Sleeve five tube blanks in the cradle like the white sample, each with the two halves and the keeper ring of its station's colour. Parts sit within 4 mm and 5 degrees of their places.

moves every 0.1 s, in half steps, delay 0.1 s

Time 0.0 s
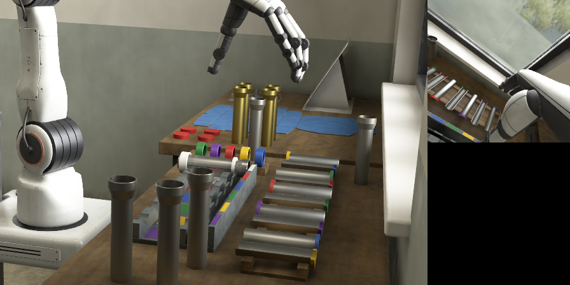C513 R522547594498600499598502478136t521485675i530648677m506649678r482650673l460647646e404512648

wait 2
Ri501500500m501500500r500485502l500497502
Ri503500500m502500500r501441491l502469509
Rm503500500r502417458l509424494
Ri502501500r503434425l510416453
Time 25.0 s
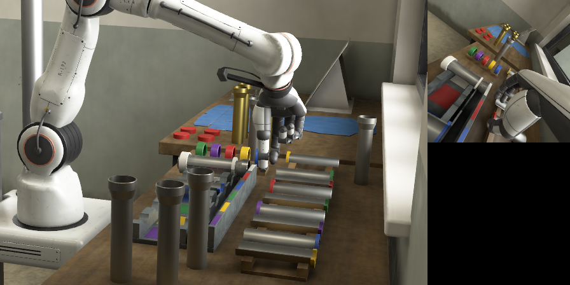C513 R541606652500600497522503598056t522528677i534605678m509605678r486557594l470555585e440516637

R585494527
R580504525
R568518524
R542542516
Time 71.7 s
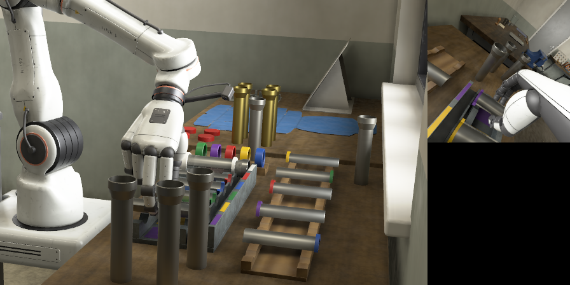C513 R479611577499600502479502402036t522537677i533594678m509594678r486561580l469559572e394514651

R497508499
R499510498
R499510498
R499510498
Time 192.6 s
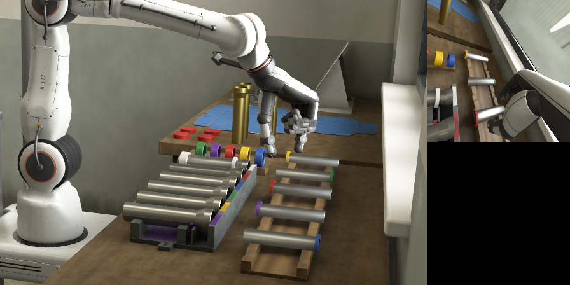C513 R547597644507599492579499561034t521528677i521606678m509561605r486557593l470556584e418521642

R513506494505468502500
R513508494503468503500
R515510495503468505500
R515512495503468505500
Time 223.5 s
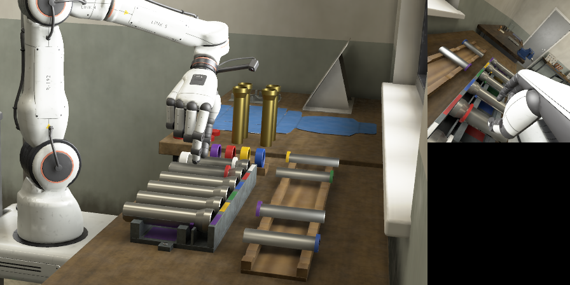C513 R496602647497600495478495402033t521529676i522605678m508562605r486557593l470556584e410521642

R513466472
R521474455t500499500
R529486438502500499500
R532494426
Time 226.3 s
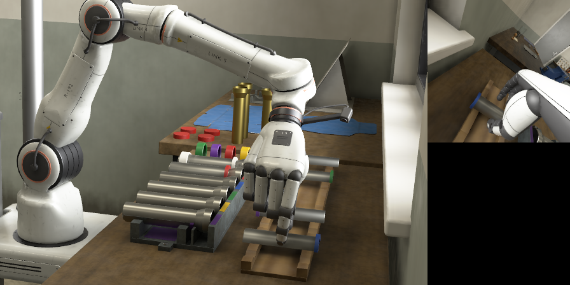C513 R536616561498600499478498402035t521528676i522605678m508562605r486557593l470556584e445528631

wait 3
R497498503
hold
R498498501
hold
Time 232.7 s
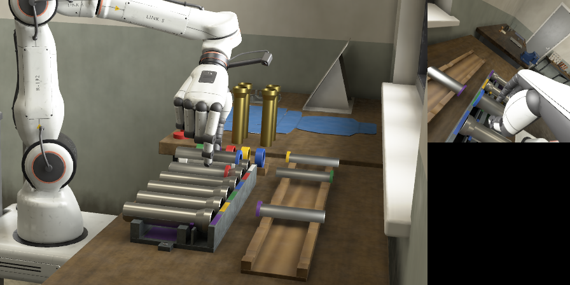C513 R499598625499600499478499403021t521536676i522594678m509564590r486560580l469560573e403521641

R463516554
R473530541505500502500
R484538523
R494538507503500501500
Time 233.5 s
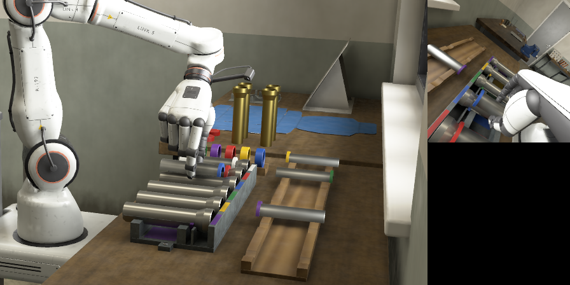C513 R493609634498600501477501403021t521536676i522594678m509564590r486560580l469560573e401522640

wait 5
R501498497
Rt502515497m500500499r499501499
hold
hold
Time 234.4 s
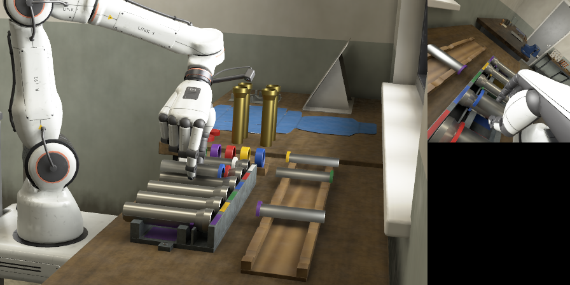C513 R493609634498600501478501403021t522536677i522594678m509564589r486560580l469560573e401522640

R498500501
hold
R498502501502500499500
R499504503
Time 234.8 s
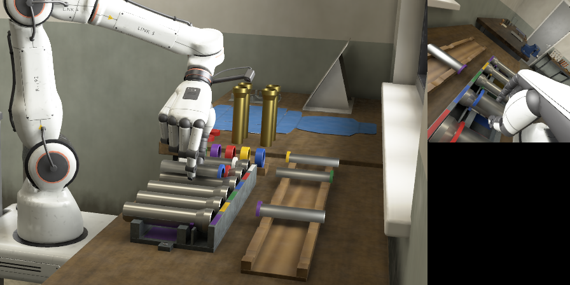C513 R493609634498600501478501403021t522536677i522594678m509564589r485561579l469560573e401522640

R497506503504500500500
R497506503504500500500
R498508501504500498500
R500510500
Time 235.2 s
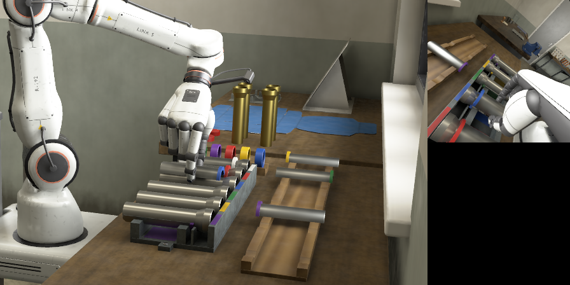C513 R493611635499600504478503403021t522536677i522594678m509564589r485561579l469560573e401522640

R500508500
R500508500
R500508500
R499506498
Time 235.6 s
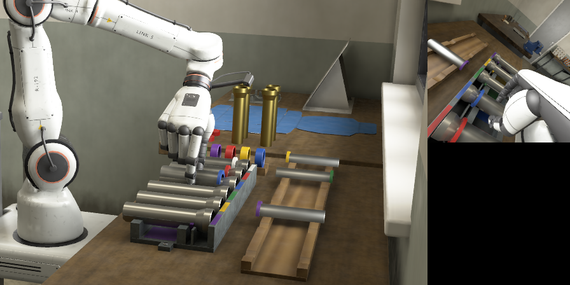C513 R493614636499600504478504403021t522537677i522594678m509564589r485561579l469560573e402522640

R499498498
hold
hold
hold
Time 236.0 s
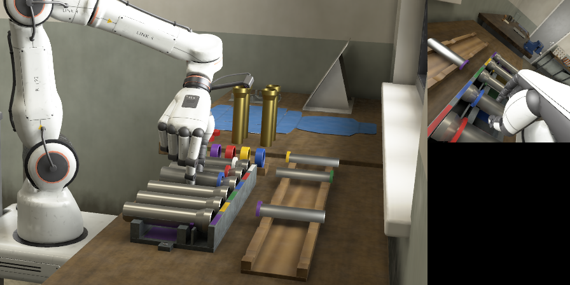C513 R493614636499600504478504403021t522537677i522594678m509564589r485561579l469560573e401522640

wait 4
R499500498
hold
R498502496
hold
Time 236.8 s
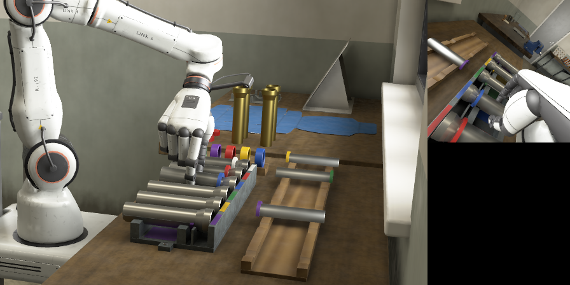C513 R493614635499600504478504403021t522537677i522594678m509564589r485561579l469560573e401522640

R501500497
hold
R502500499
R500500500
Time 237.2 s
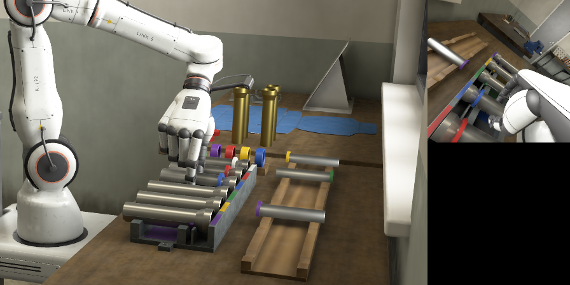C513 R493614635499600504478504403021t522537677i522594678m509564589r485561579l469560573e402522640

hold
hold
R499500498t501508498i501492498
Rt500501500i500499500
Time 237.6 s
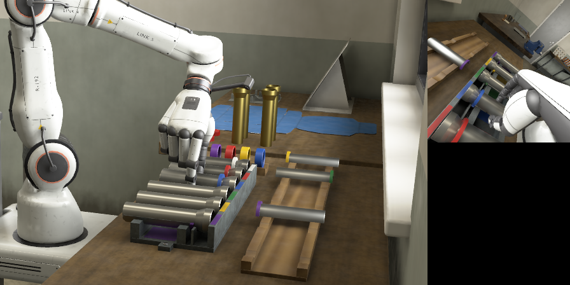C513 R494615635499600504478504403021t522537677i522594678m509564589r485561579l469560573e402522640

Rt500499500i500501500
Rt500499500i500502500
Rt500498500i500502500
Rt500497500i500502500
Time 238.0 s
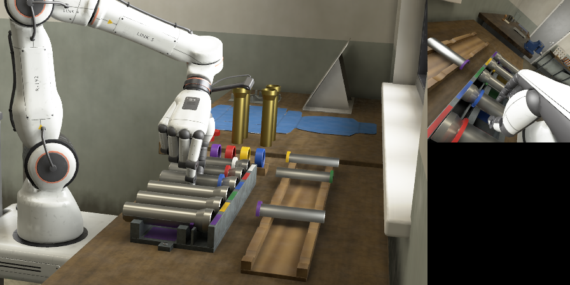C513 R494615635499600504478504403024t522535677i522597678m509564589r485561579l469560573e402522640

Rt500496500i500504500m500499505r500498503l500499502
Rm500498510r500497509l501497507
Rm500499512r500500507l500498504
Ri500501500m500500509r500499504l501498506
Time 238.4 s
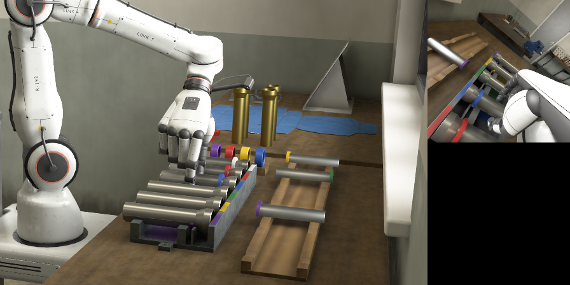C513 R494615635499600504478504403029t522531677i522601678m509562599r485558587l469557578e402522640

Rm500500506r500500503l501499506
Rm500500503
Rm500500502r500500503
Rr500500503l501500501
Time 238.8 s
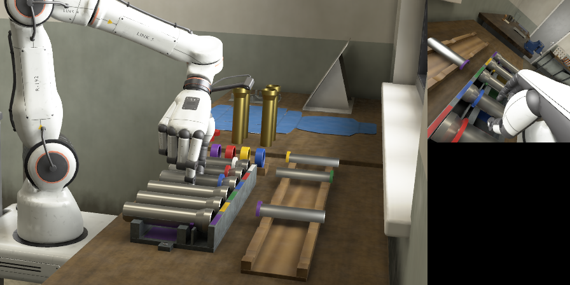C513 R494615635499600504478504403029t522531677i522602678m509561604r486558590l470556584e402522640

Rt499500500r500500503
Rr500499502
hold
hold
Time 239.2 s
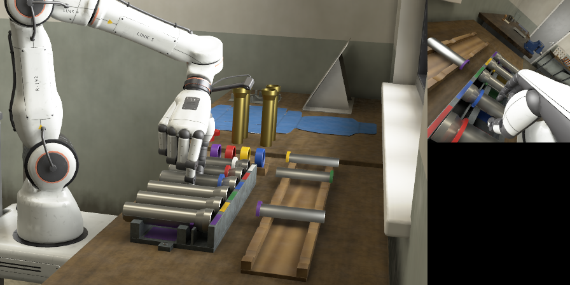C513 R494615635499600504478504403029t521531677i522602678m509561605r486557593l470556584e402522640

hold
hold
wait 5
R500492500
R500484500
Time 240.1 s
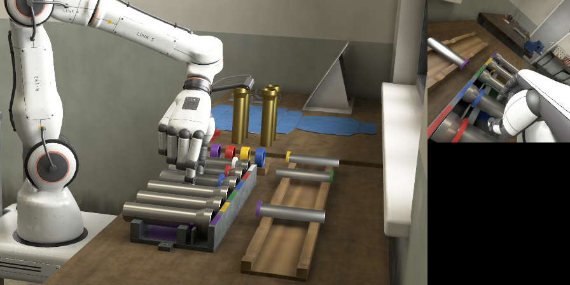C513 R493615635499600504477504403029t521531677i522602678m509561605r486557593l470556584e402522640

R499476498
R497474499
R499482498
hold
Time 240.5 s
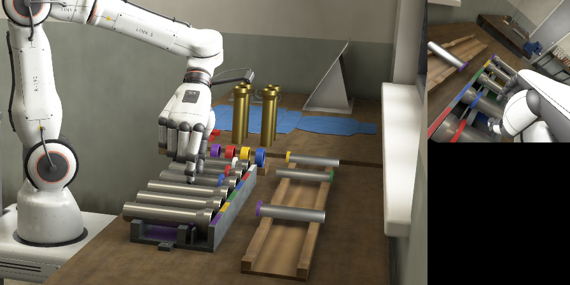C513 R493610635499600504478504403029t521531677i522602678m509561605r486557593l470556584e400522639

hold
hold
R501490502t500498500i499503500
R503478503t500497500
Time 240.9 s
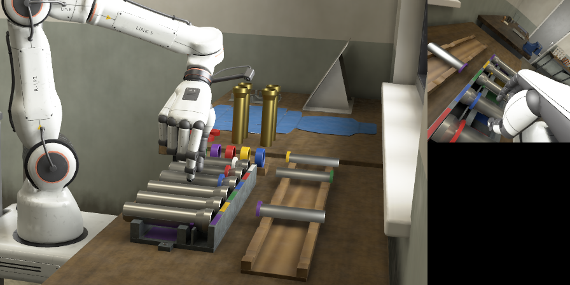C513 R493609635499600504477504403030t521531677i522602678m509561605r486557593l470556584e400522639

R510466507498500501500
R518460509i500501500
R534464522498500501500i500501500
R552472531496500502500
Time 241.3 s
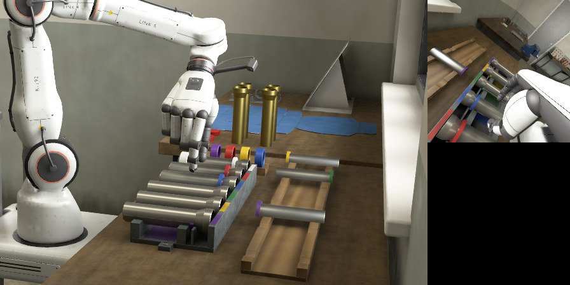C513 R497602637499600503477503403034t521528677i521605678m509562605r486557593l470556584e404521640

R566480538
R574486541
R576488540498498501500
R576488540
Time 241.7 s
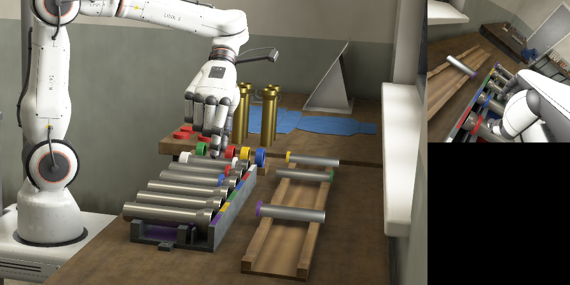C513 R511597645497600501477500403034t521528677i521605678m509562605r486557593l470556584e422521646

R572490542499500498500
R570492542
R568498541499498498500
R569502539
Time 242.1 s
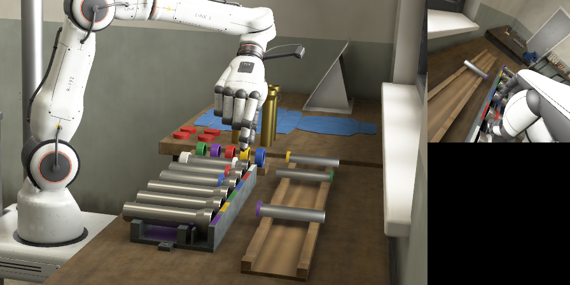C513 R527595655497600499477499403034t521528677i521605678m509562605r486557593l470556584e438525653

R572510542
R574514541
R577518542
R576518540
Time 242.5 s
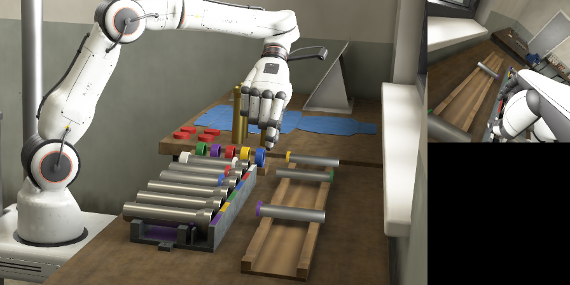C513 R543598664496600499478498402034t521528677i521605678m509562605r486557593l470556584e455534661

R573518539
R570518538
R559532532
R541544523
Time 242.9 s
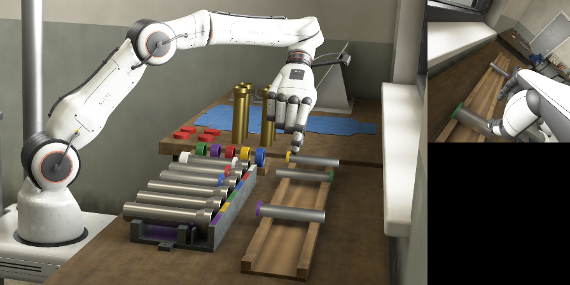C513 R559602673496600499478498403034t521528677i521605678m509562605r486557593l470556584e471548668

R521548512
R507546506
R501538502
R500526500
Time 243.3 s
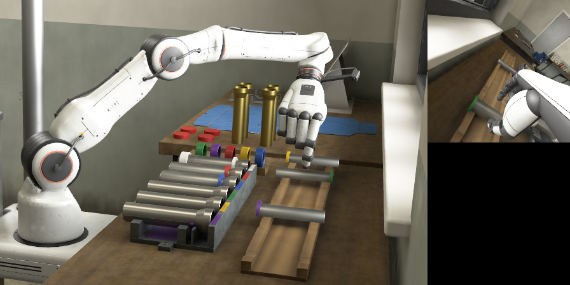C513 R563613675497600499478498402034t521528677i521605678m509562605r486557593l470556584e473551670

R499512498
hold
hold
hold
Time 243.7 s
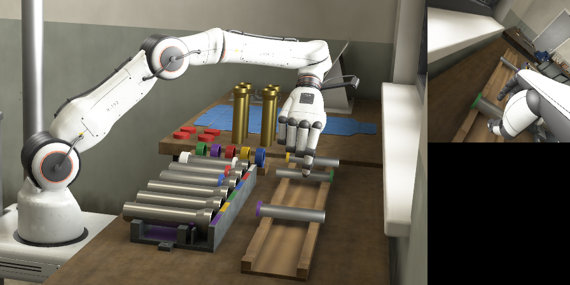C513 R563616675497600499478499402034t521528677i521605678m509562605r486557593l470556584e473551670

R497498499
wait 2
R495496498
hold
R497498499
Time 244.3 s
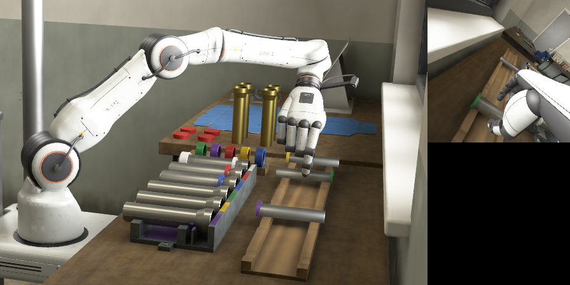C513 R563615675497600499478499402034t521528677i521605678m509562605r486557593l470556584e473550670

hold
hold
hold
R497500497
R497502497
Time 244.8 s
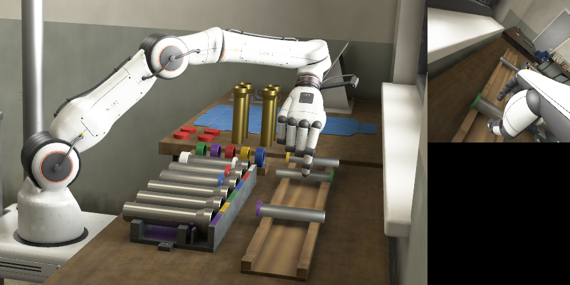C513 R563616675497600499478499402034t521528677i521605678m509562605r486557593l470556584e473551670

R497504499500502500500
R497506499
R497508497499502498500
R496508495
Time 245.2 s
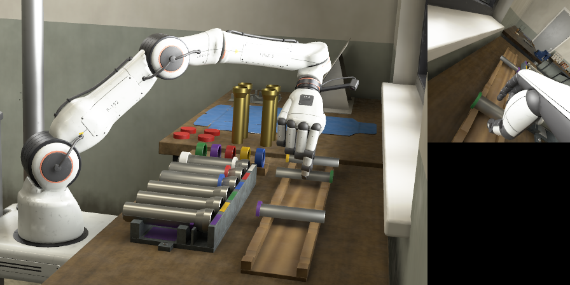C513 R563618675498600499477498403034t521528677i521605678m509562605r486557593l470556584e473551670

R497508497
R497510497
R497508499
R499506498
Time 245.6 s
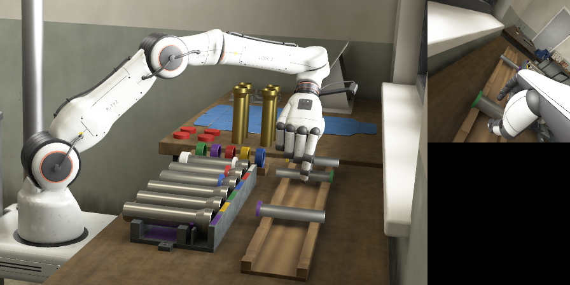C513 R563620675498600499477498403034t521528677i521605678m509562605r486557593l470556584e473550670

R499504498
R497504499
hold
hold
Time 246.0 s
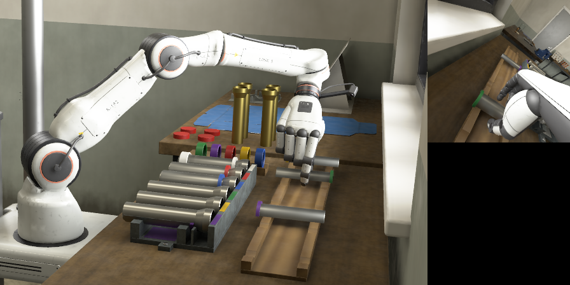C513 R563621675498600499477498403034t521528677i521605678m509562605r486557593l470556584e473551670

R499500498t500502500i500498500
R499502498t500506500i500495500
Ri500495500
Rt500505500i500494500
Rt500504500i500494500
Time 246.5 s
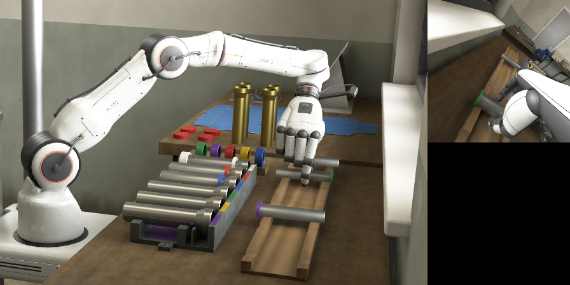C513 R563622675498600499477498403027t521533677i521601678m509562605r486557593l470556584e473551670

Rt500499500i500494500
Ri500494500
Ri500494500
Rt500506499i500495499
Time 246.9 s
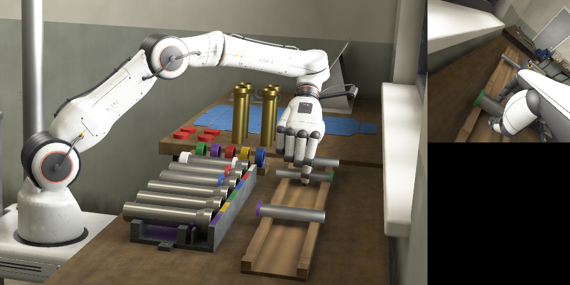C513 R563622675498600499477498403024t521533677i522595679m509562605r486557593l470556584e473551670

Rt501513498i501491497m500500496r500501496l500500497
Rt502517497i502487496r500500496
Rm500500495r500500496l501501496
Rt501516497i502485496m500500495r500500496l501501496
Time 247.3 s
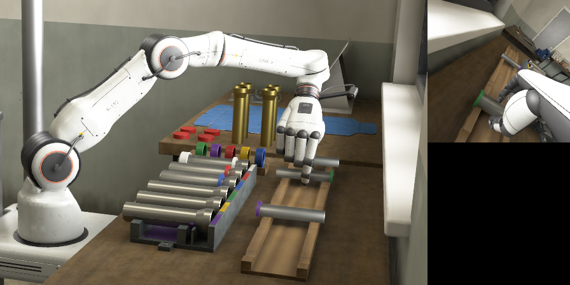C513 R563622675498600499477498403021t521535677i522593678m509562601r486557590l470556581e473551670

Rr500501496
Rm500500496r500501496l500501497
Rm500500496r500501496l500501497
R497496499
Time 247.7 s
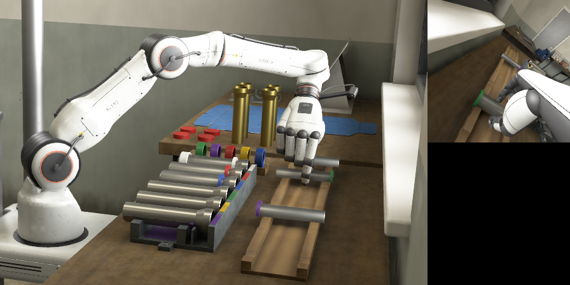C513 R563622675498600499477498403020t521536677i522593678m509562596r486558585l470558577e473551670

R497488499m500500496r500501496l500501497
R497478499
R497466499m500501497r500502498l500501498
R497456499
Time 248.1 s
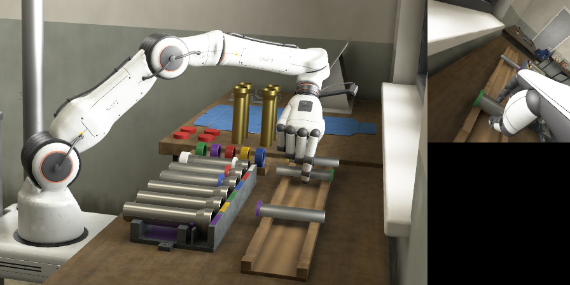C513 R563619675498600499477498403020t521536677i522593678m509562591r486559581l469559573e473550670

R497444497m500502498r499502499
R491436491
R473444479
R454454468
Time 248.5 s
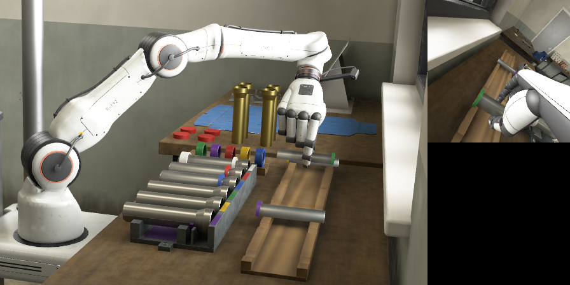C513 R562607674498600499477499403022t521536677i522593678m509564589r486561580l469559573e470547668

R443468458
R439478453
R439482453
R440480455
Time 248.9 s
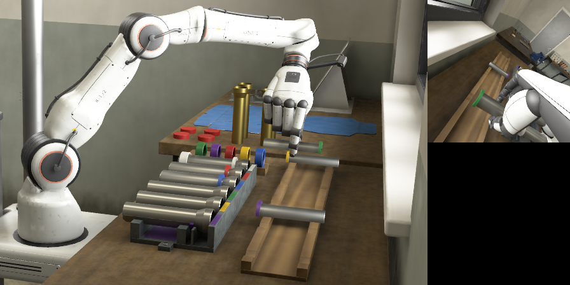C513 R550601665499600499477499403022t521536677i522593678m509564589r485561580l469559573e456535661

R439480453
R440482451
R440484451499498503500
R440486451
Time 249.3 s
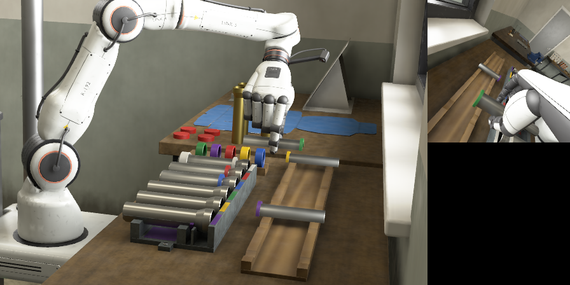C513 R537598655499600500478499403021t521536677i522593678m509564589r485561580l469559573e442527654

R439488453498500501500
R437492454
R438496452
R441500448
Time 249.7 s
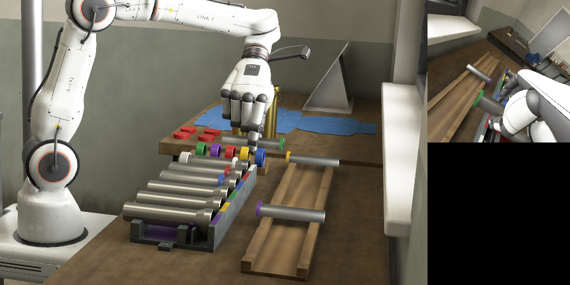C513 R524596645499600499478499402021t521536677i522593678m509564589r485561580l469559573e428522648

R441500448496502502500
R439500449
R440500451496502502500
R439502449
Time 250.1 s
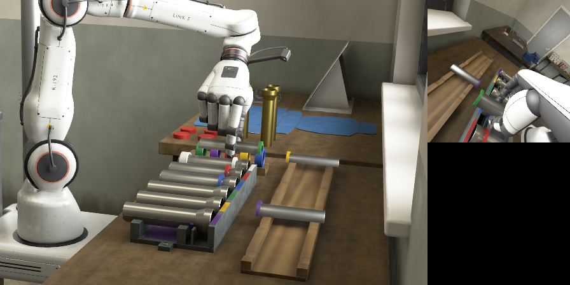C513 R511597634499600499478498403021t521536677i522593678m509564589r485561580l469559573e414521643

R442502450497502503500
R442504450
R443506453496502502500
R442508456
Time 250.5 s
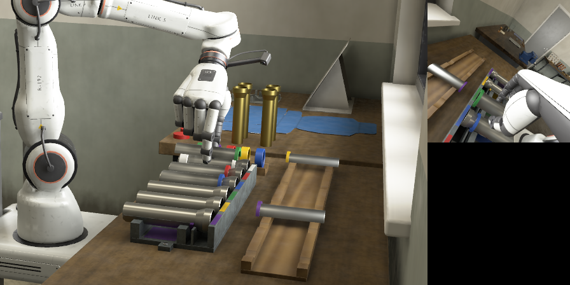C513 R498598623498600498477497403021t521536677i522593678m509564589r485561580l469559573e400522641

R453520465496502502500
R463534473
R480540485496500502500
R493540494
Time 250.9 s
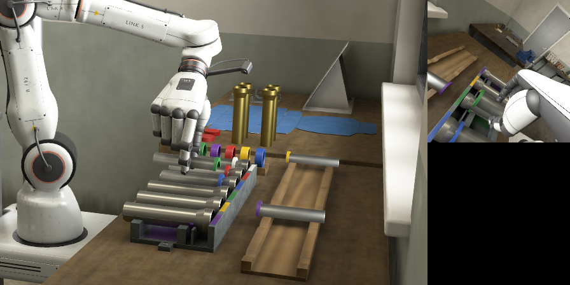C513 R489604616498600497476496403021t521536677i522593678m509564589r485561580l469559573e393523640

R499532498
R498520501
R498508501
hold
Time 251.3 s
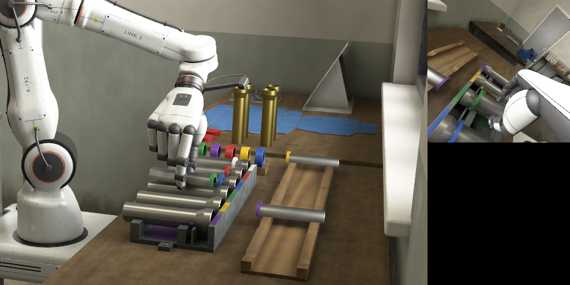C513 R488610616497600495476495403021t521536677i522593678m509564589r485561580l469559573e394523640

hold
hold
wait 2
R502500499
hold
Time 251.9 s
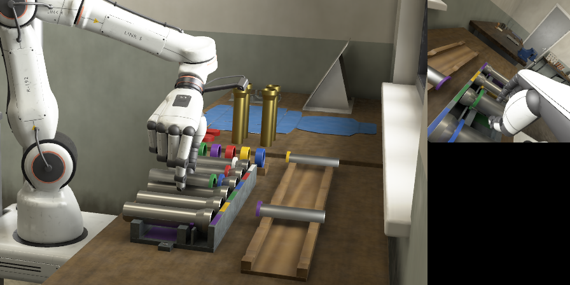C513 R488610616497600495476495403021t521536677i522593678m509564589r485561580l469559573e394523640

hold
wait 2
Ri502486496
R499500498
R499502498500502500500
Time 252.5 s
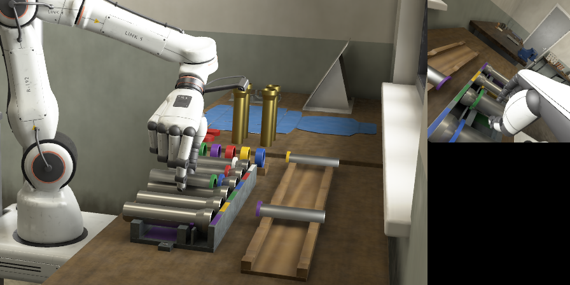C513 R488611616497600495476495403021t521536677i522593678m509564589r485561580l469559573e395523641

R499504498
R501506497
R501506497499500498500
R499508498
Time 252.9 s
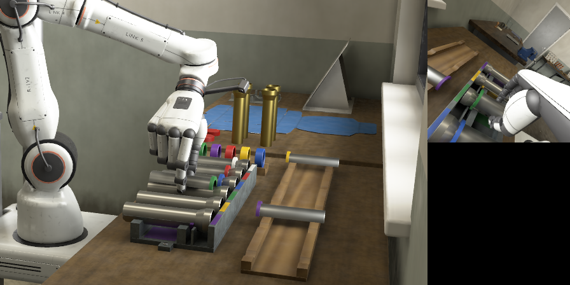C513 R489612615497600495475495403021t521536677i522593678m509564589r485561580l469559573e395523641

R497508499
R500506500
R502504499
hold
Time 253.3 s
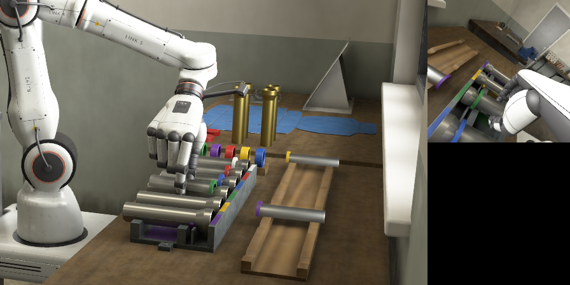C513 R489614615498600495475495403021t521536677i522592678m509564589r485561580l469559573e396522641

R499500498
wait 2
R500500500t501508498i501494498
Rt500501500i500500501
R498500501t500499500i500501500
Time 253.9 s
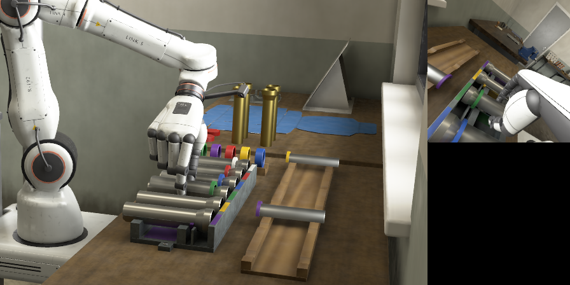C513 R489614616498600495475495403023t521535677i522594678m509564589r485561580l469559573e396522641

Rt500498500i500501500
Rt500498500i500501499
Rt500498500i500502500
Rt500497500i500505500m500498506r500499502l501498503
Ri500505500m500497510r500497509l500498504
